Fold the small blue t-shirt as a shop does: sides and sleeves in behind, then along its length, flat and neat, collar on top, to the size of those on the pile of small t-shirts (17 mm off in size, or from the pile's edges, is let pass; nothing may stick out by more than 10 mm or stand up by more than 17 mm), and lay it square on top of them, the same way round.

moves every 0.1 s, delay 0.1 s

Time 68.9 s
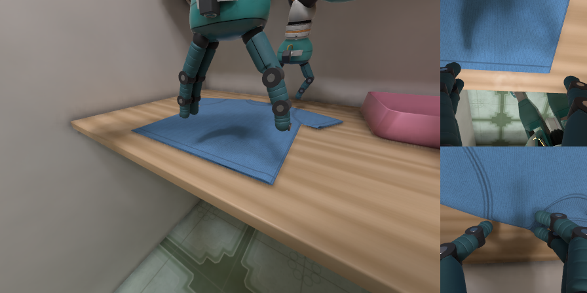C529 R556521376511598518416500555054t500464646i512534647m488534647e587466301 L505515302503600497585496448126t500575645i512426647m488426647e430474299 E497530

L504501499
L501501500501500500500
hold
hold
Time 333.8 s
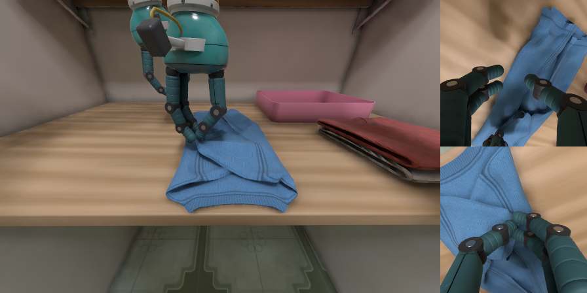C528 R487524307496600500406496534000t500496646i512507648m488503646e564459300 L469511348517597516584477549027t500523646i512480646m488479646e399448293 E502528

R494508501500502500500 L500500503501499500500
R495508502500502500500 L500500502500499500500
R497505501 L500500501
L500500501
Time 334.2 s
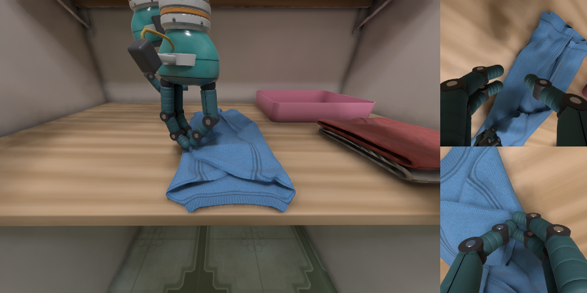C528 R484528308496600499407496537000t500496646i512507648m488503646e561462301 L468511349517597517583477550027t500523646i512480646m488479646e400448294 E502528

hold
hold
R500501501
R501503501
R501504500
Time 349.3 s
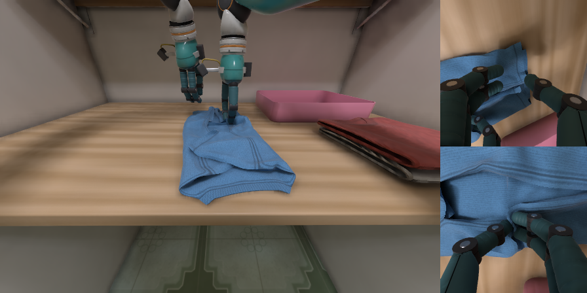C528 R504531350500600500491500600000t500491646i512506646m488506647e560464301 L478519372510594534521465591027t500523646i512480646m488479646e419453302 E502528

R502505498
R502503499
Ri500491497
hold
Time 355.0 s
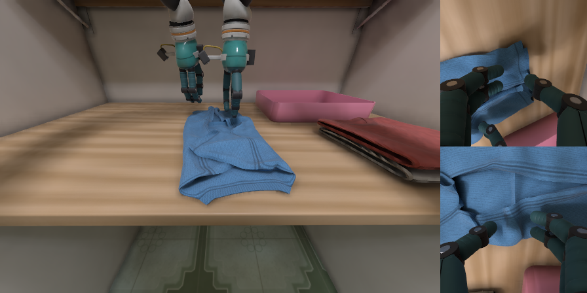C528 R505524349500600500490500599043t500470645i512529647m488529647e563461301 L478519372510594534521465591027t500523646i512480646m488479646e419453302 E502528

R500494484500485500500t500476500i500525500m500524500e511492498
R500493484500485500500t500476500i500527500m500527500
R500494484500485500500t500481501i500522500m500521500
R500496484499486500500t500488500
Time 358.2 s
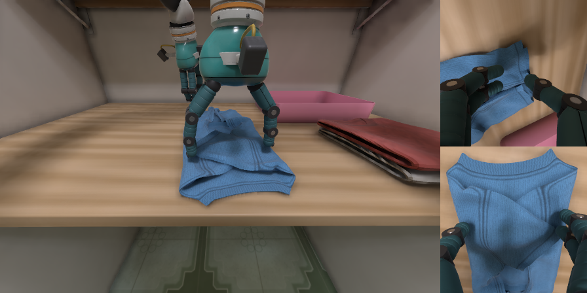C528 R501527304500600500402500482114t500434646i512565647m488564647e576461298 L478519372510594534521465591027t500523646i512480646m488479646e419453302 E502528

R500502499
R500505499
R500507500
R500508500
R500508500
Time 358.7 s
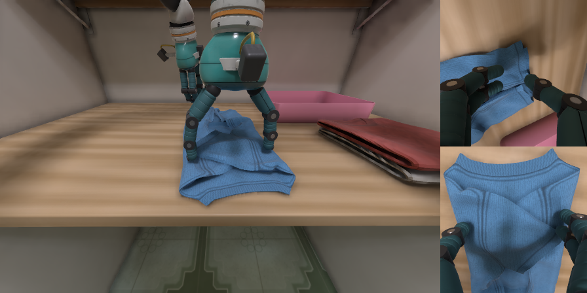C528 R501528304500600499402500483114t500434646i512565647m488564647e576462298 L478519372510594534521465591027t500523646i512480646m488479646e419453302 E502528

R500508500
R500507501500500501500
R500505502
R500503501
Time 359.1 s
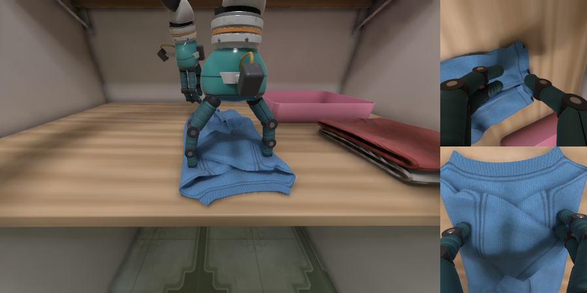C528 R501532304499600499402499483114t500434646i512565647m488564647e576464298 L478519372510594534521465591027t500523646i512480646m488479646e419453302 E502528

hold
Ri500499500
hold
Ri500499499m500501499
R500501498500501500500
R499501495
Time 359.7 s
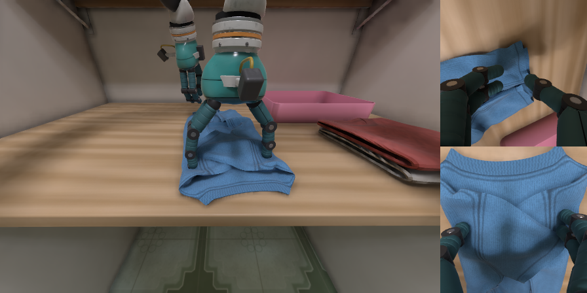C528 R501532304499600499402499483114t500433646i512565647m488564647e576464298 L478519372510594534521465591027t500523646i512480646m488479646e419453302 E502528

R499500493500502500500t500501500
R499500492
R498500490500502500500
R498501489499503500500i500500501
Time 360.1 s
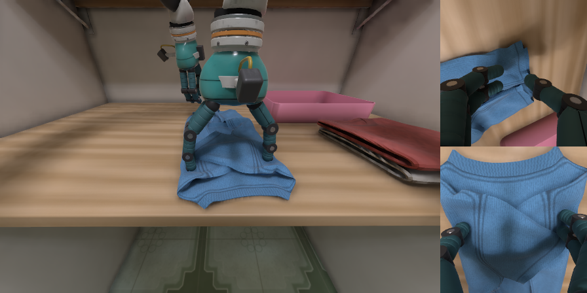C528 R501532302499600500401499485114t500434646i512564646m488565646e576464298 L478519372510594534521465591027t500523646i512480646m488479646e419453302 E502528

R498501490499503500500
R498500491500502500500
R498500491500502500500m500500501
R498500492500502500500t500501499
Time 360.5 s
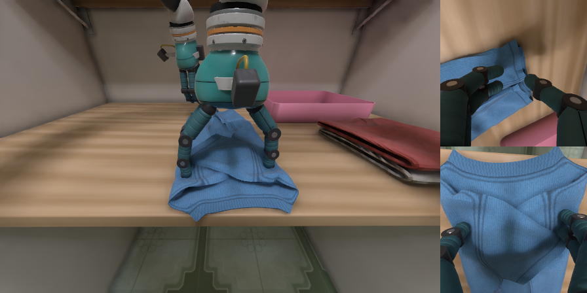C528 R500532297499600499401499489114t500434646i512565647m488565646e575465298 L478519372510594534521465591027t500523646i512480646m488479646e419453302 E502528

R498500493500502500500
R499500494500502500500
hold
Rt500499501
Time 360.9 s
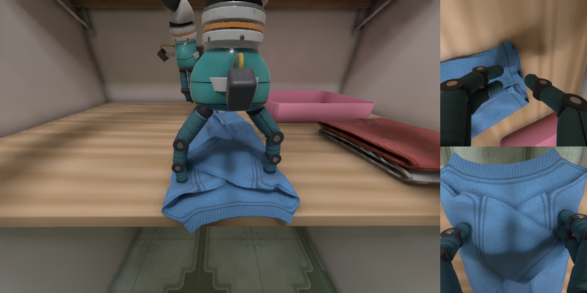C528 R500532294499600499400499492113t500435645i512565647m488565647e574465299 L478519372510594534521465591027t500523646i512480646m488479646e419453302 E502528

hold
Rm500499499
hold
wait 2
R499500498e498497501
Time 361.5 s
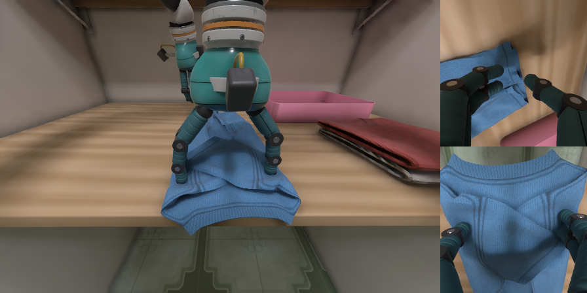C528 R500532294499600499400499492114t500434646i512565647m488564646e574465299 L478519372510594534521465591027t500523646i512480646m488479646e419453302 E502528

R498501497500501500500e497497501
R497501496500502500500
R496501495500502500500m500501501
R496501494500502500500
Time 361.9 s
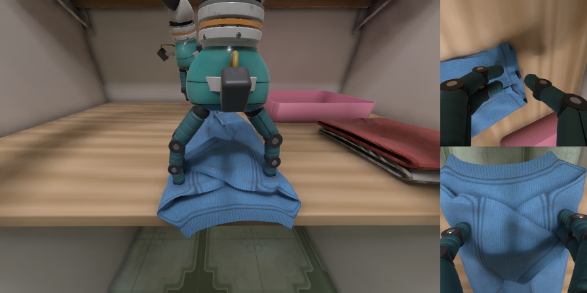C528 R499532293499600499400499494114t500434646i512565647m488564646e573464299 L478519372510594534521465591027t500523646i512480646m488479646e419453302 E502528

R496500493500502500500t500501500
R496501493500502500500
R496501493500503500500
R497501493i500500499
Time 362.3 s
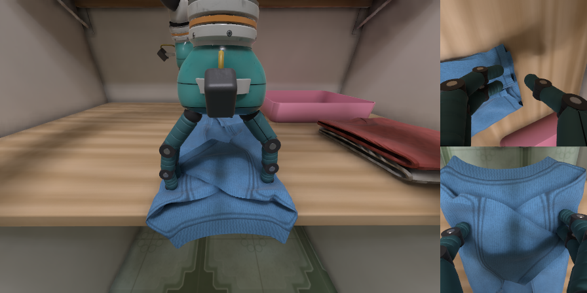C528 R497532289499600500400499498114t500434646i512565647m488565647e571465299 L478519372510594534521465591027t500523646i512480646m488479646e419453302 E502528

R497501493500502500500
R496501493500502500500
R496500494500502500500m500499499
R496500495500502500500
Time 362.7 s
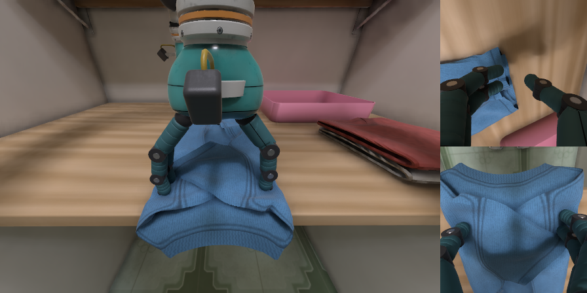C528 R495532287499600500400499501114t500434645i512565646m488565647e569465300 L478519372510594534521465591027t500523646i512480646m488479646e419453302 E502528

R497500496
Ri500500501
R500500499m500501500
hold
hold
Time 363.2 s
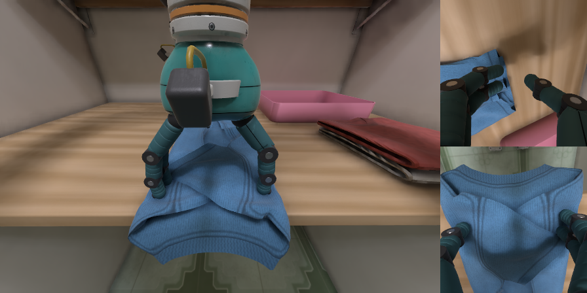C528 R494532285499600500400499502114t500434646i512565647m488565646e568465300 L478519372510594534521465591027t500523646i512480646m488479646e419453302 E502528

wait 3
R500496500
R500491500
R500487500500501500500
R500486500
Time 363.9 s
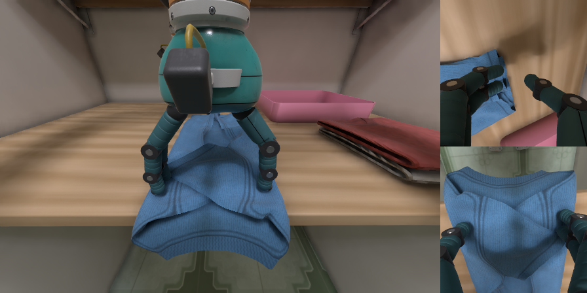C528 R494530285499600500400499502114t500434646i512565647m488565646e568464300 L478519372510594534521465591027t500523646i512480646m488479646e419453302 E502528

R500487500
R501489501
R501493501
hold
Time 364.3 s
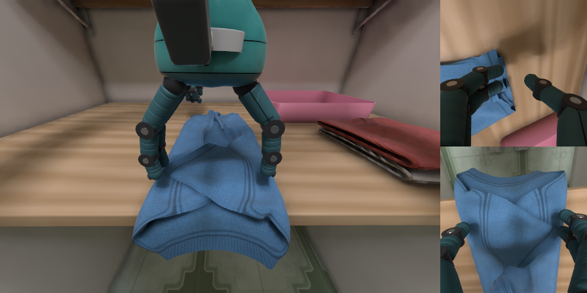C528 R495524285499600500400499503113t500434646i512565647m488565646e568461300 L478519372510594534521465591027t500523646i512480646m488479646e419453302 E502528

hold
hold
R501495507500504500500t500508500i500492500m500490501
R503489513501508501500t500512500i500489500m500487501
R504487516502510501500i500489500m500487500
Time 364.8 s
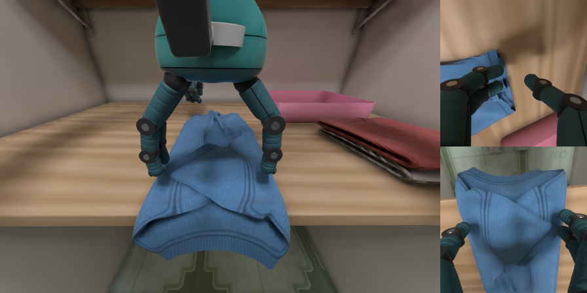C528 R495523287499600500400499505111t500436646i512563647m488564646e569460300 L478519372510594534521465591027t500523646i512480646m488479646e419453302 E502528

R505488517502510500500t500507500i500489500m500489500
R505491519501510500500t500504500i500489500m500489500
R505494518501510501500t500504500i500489500m500488500
R506495518502512502500t500506500i500489500m500488500
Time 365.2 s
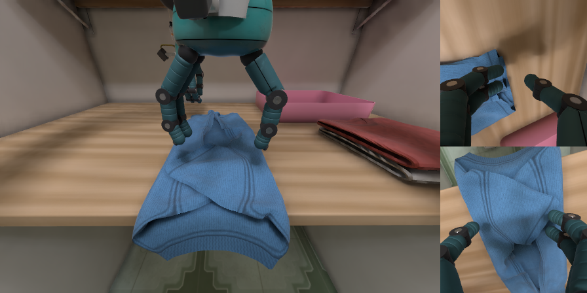C528 R497518294498600502402498520085t500447646i512549647m488548647e572457299 L478519372510594534521465591027t500523646i512480646m488479646e419453302 E502528

R507495519502514502500t500508500i500488500m500488500e511494497
R508496520502514502500t500509500i500488500m500488500
R509496521502514502500t500509500i500488500m500494500
R509497521502515503500t500509500i500495500m500495500
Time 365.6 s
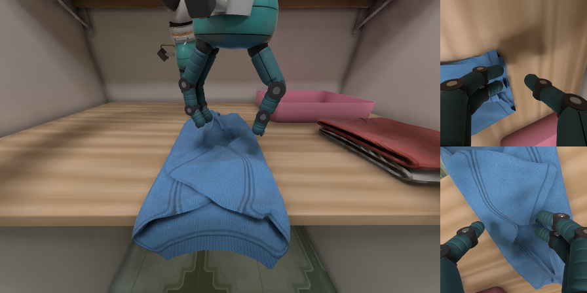C528 R500516304496600506409494541061t500456646i512534647m488533647e578455297 L478519372510594534521465591027t500523646i512480646m488479646e419453302 E502528

R508497523502515503500t500511500i500495500m500496500
R507498524502514502500t500508500i500499500m500499500
R507498524502514502500t500503499i500495499m500496499
R507498523502514503500t500503500i500499500m500499500
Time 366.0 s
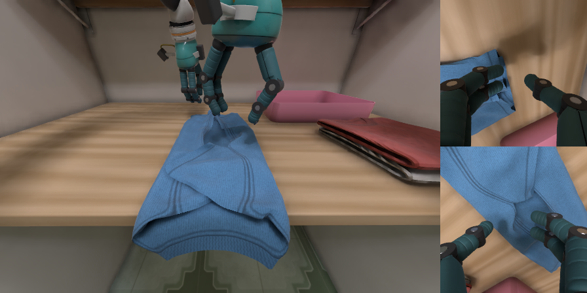C528 R503515313494599509419490558046t500466646i512529647m488529647e581455297 L478519372510594534521465591027t500523646i512480646m488479646e419453302 E502528

R506498523502514503500t500503500i500498500m500498500
R506499523502514502500t500507499i500496499m500496499
R506499522502514502500t500501500i500499500m500499500
R505499522502514502500t500501500i500501500m500501500e502497499
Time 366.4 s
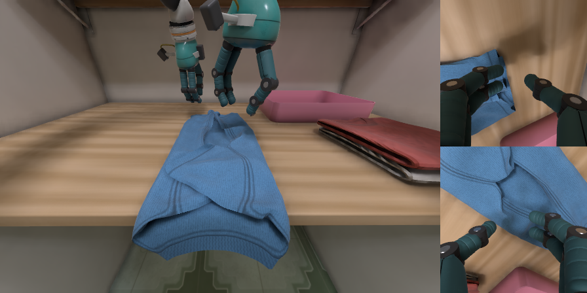C528 R506514324492599514436485575038t500471645i512526646m488526646e583456296 L478519372510594534521465591027t500523646i512480646m488479646e419453302 E502528

R504500522502514503500
R503500522502513503500
R503501522502512503500
R503501522502511504500
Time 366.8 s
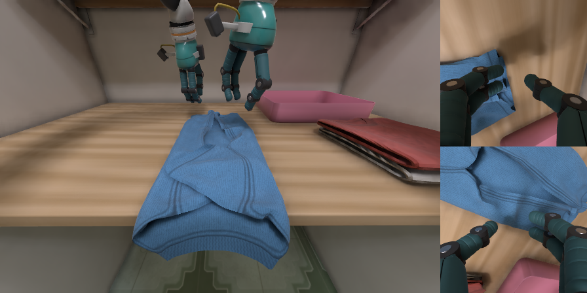C528 R508514333492598517451481585040t500471645i512527647m488527646e583456296 L478519372510594534521465591027t500523646i512480646m488479646e419453302 E502528

R504501522502511504500
R504501522502511504500
R503500522502511504500
R502500521502511503500
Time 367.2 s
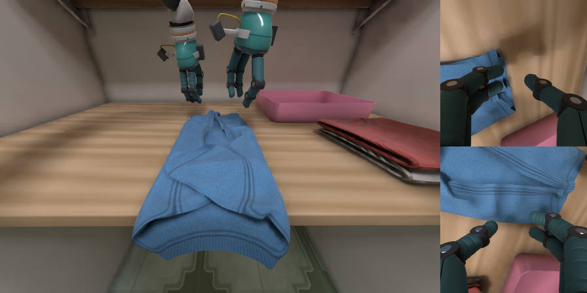C528 R510515343489597522470476592040t500471645i512527647m488528646e582458296 L478519372510594534521465591027t500523646i512480646m488479646e419453302 E502528

R502501520502511503500
R502503519502511504500
R502503520502512504500e495501502
R502503520502512504500
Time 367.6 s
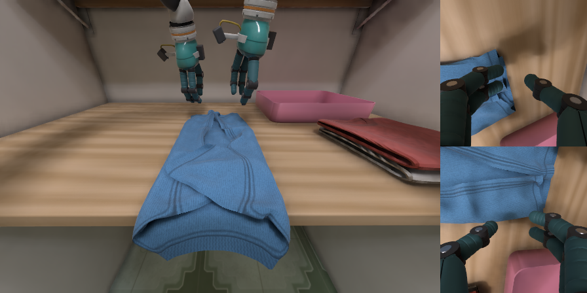C528 R511515352488596526487472595040t500471645i512527647m488528646e580459297 L478519372510594534521465591027t500523646i512480646m488479646e419453302 E502528

R501502518502510503500
R501501511501506502500
hold
hold
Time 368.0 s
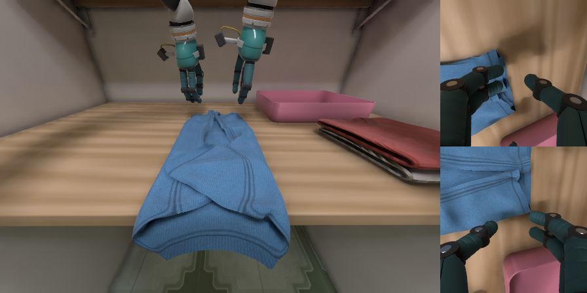C528 R511516359488595529500471596040t500471645i512527647m488528646e578460298 L478519372510594534521465591027t500523646i512480646m488479646e419453302 E502528

hold
R499502504499500500500t500502500i500499500m500499500 L499500498498498499500t500504500i500495500m500495500
R497504508497500501500t500505499i500496499m500496499 L498500494496496498500
R495505510496500501500t500502500i500499500m500499500 L496501493494494497500t500504500m500496500
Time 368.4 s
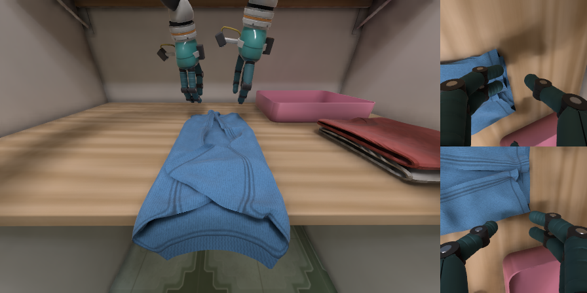C528 R511516359488595529500471596040t500471645i512527647m488528646e578460298 L478519372510594533520466592028t500523646i512479646m488478647e419453302 E502528

R494506511496501500500t500505499i500495499m500496499 L496502492493493497500
R493506512496501501500t500499501i500501501m500500501 L497503493493492497500
R493507512495500501500 L498503493492492496500
R495507510495500501500 L499504494491491496500
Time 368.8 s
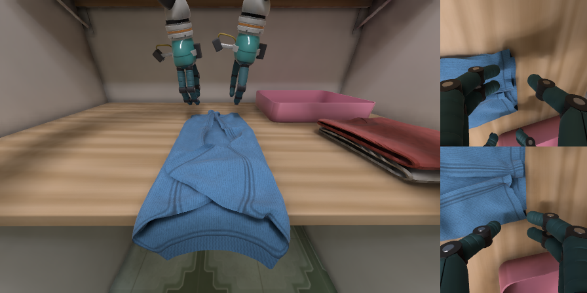C528 R508519364487596523501477597032t500475645i512524646m488525646e570462300 L477520368511596525509474596036t500527646i512475646m488474647e418454302 E502528

R495507507495501501500t500499500i500501500 L499504497491491496500
R496507506494500500500 L500505499492495498500
R496507506494499500500 L499506501493499499500
R496507505494499500500 L500506502494501500500
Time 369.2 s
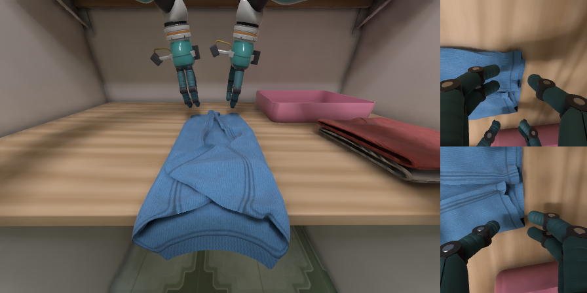C528 R506522367486598514502486599036t500473646i512526647m488526647e561464301 L476522367514598514497486599036t500527646i512475646m488474647e420456302 E502528

R498507504495500500500 L501506503494501500500
R499505503495500500500 L503506503495501500500
R500505503495499500500 L503507504496501500500
R499505502496499500500 L502507504496501500500
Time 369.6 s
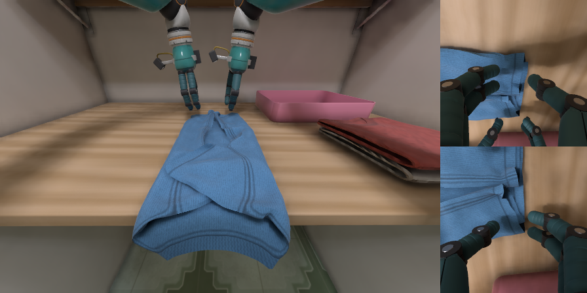C528 R505525369485599505501495600036t500473645i512526647m488526647e550466301 L477524367514599505498495600036t500527646i512475646m488474647e426459304 E502528

R499505501497500499500 L502506504496500500500
L502503503
L501501501
R500500500500500500500
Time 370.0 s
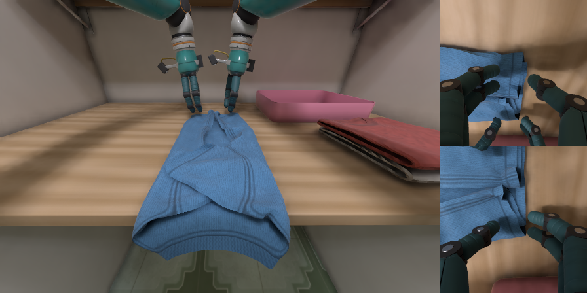C528 R505526369486599500500500600036t500473645i512526647m488526647e540466299 L478527369515599500499501600036t500527646i512475646m488474647e433462305 E502528

hold
hold
R500502500 L499502500
R501504500 L500504501
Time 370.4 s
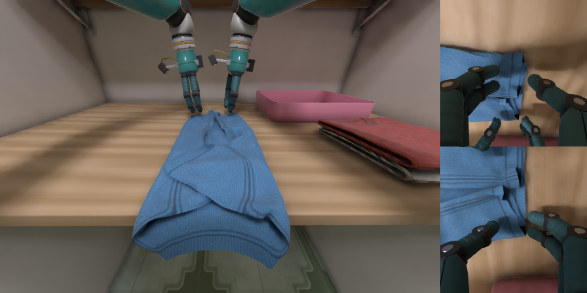C528 R505526369486599500500500600036t500473645i512526647m488526647e539466299 L478527369514599500499500600036t500527646i512475646m488474647e433462305 E502528

R501507501 L500506501
R500507501 L500507501
R499507500 L499507500
R500508500 L499507500
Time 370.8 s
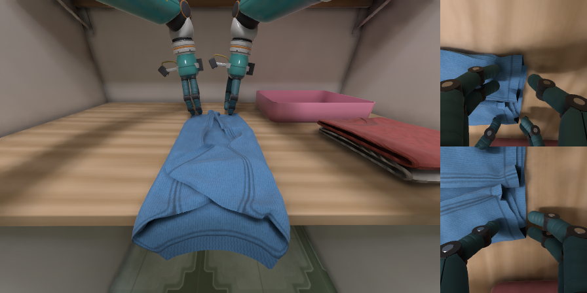C528 R505529369485599500500500600036t500473645i512526647m488526647e538467299 L478529369514599500499500600036t500527646i512475646m488474647e433463305 E502528

R500508500 L500507500
R500507500 L500507500
R500505500 L500507500
R500504500e493501498 L500506500
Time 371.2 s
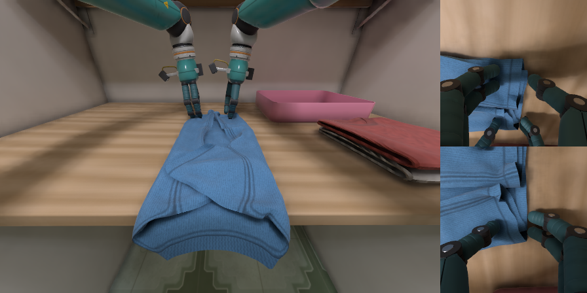C528 R505532369486599500500500600036t500473645i512526647m488526647e535469298 L477532369514599500499500600036t500527646i512475646m488474647e433465305 E502528

Re493501498
R500503501 Li500499501
hold
Rt500499501
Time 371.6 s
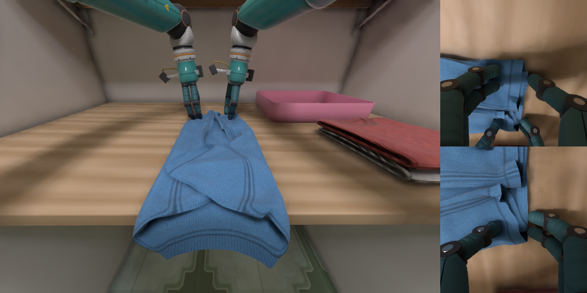C528 R505533369485599500500500600035t500474645i512526647m488526647e534469298 L478533369514599500499501600035t500527646i512475646m488474646e434465305 E502528

Rt500503501i500496500m500496500 Lt500495500i500502501m500504500
R500503500t500504501i500495500m500495500e515502503 L499504499i500503501
R500503498t500505500i500495500m500495500e529503506 L499504498t500495500i500503501m500504500
R501504497t500505500i500495500m500495500e527503505 L499504497t500495500i500503501m500505500
R500504498t500502500i500499500m500499500 L499504497t500496500i500503501
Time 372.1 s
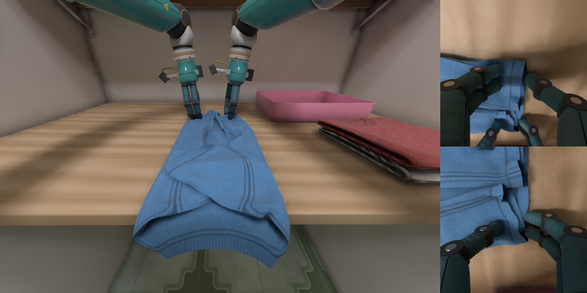C527 R505532369486599500500500600028t500477646i512522647m488522647e539469299 L478533369514599500499501600028t500523646i512478646m488477646e433465305 E502528

R500503499t500506499i500496499m500495499 Li500503501m500504500
Rt500510496i500492497m500492497 L499504500t500497499i500500501m500501500
Rt500513496i500490497m500489497 Lt500492497i500504499m500505498
Ri500491497m500491497 Lt500488495i500507498m500508497
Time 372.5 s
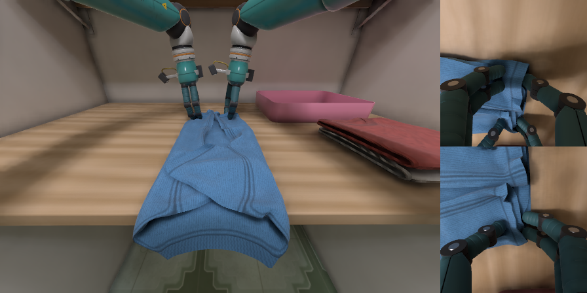C528 R505533368486599500500500600018t500483644i512518646m488517646e543470300 L477533368514599500499501600020t500519646i512482646m488481646e431465305 E502528

Ri500495499 Lt500489496i500507498m500508498
Rt500502500i500497500m500497500
Rt500499501i500500501m500500501 Lt500498500i500502501
Lt500500501m500501500
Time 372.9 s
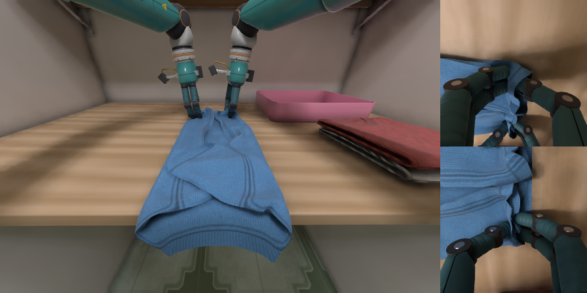C528 R505533368486599500500500600003t500491642i512510644m488510644e544470300 L477533367514599500499501600003t500507641i512488643m488488644e431465305 E502528

R501501499t500504499i500497499m500497499 L500502499t500496499i500504500m500504499
R501501497t500506498i500495498m500494498 L500502498t500495498m500505499
R501501497t500506498i500494498 L500502497t500494498i500504499m500506499
R500501497t500505498m500494498 L499502497
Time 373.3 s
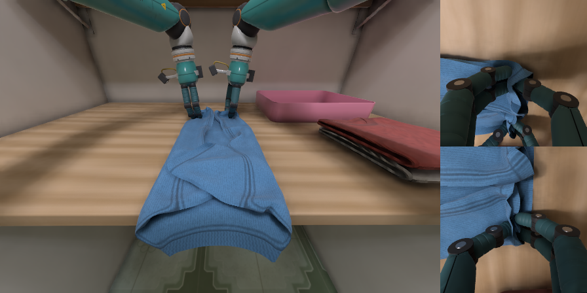C528 R505533367486599500500500600000t500492642i512510644m488510644e546470300 L477533367514599500499500600000t500507642i512490644m488489644e430465304 E502528

Rt500505498 L499503498i500503499
R500501499i500495499 Lt500494498i500504500
L499502499m500505498
Lt500493497m500506498
